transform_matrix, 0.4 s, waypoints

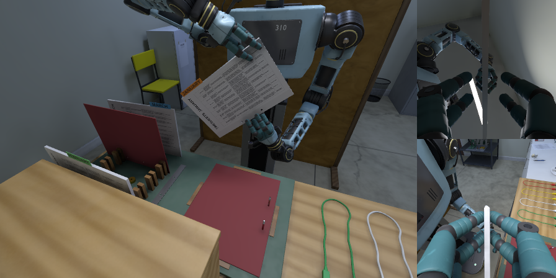R 314 -25 397, -26 77 -58, 96 28 -7, 0, tips 19 -7 130, 19 9 130, -19 9 131, -19 -8 130. L 295 -11 183, 21 -56 80, 96 27 -7, 40, tips 19 28 131, 19 -28 131, -19 -28 131, -19 28 131. Base. Camera 918 70 519, -76 -31 -57, -34 94 -5
right matrix: -0.109 0.959 -0.261 0.314 0.578 0.275 0.769 -0.025 0.809 -0.067 -0.584 0.397; gripper: 0.000; thumb: 0.019 -0.007 0.130; index: 0.019 0.009 0.130; middle: -0.019 0.009 0.131; ring: -0.019 -0.008 0.130
left matrix: 0.177 0.961 0.211 0.295 -0.783 0.267 -0.562 -0.011 -0.597 -0.066 0.800 0.183; gripper: 0.040; thumb: 0.019 0.028 0.131; index: 0.019 -0.028 0.131; middle: -0.019 -0.028 0.131; ring: -0.019 0.028 0.131
base: 0.000 0.000 0.000

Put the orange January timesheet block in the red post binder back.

right matrix: -0.110 0.959 -0.261 0.314 0.581 0.275 0.766 -0.025 0.806 -0.067 -0.588 0.397; thumb: 0.019 0.018 0.113; index: 0.019 -0.030 0.099; middle: -0.019 -0.030 0.099; ring: -0.019 0.030 0.100
left matrix: 0.176 0.961 0.212 0.295 -0.784 0.267 -0.561 -0.012 -0.595 -0.067 0.801 0.185; gripper: 0.029; thumb: 0.019 0.022 0.131; index: 0.019 -0.023 0.131; middle: -0.019 -0.023 0.131; ring: -0.019 0.023 0.131
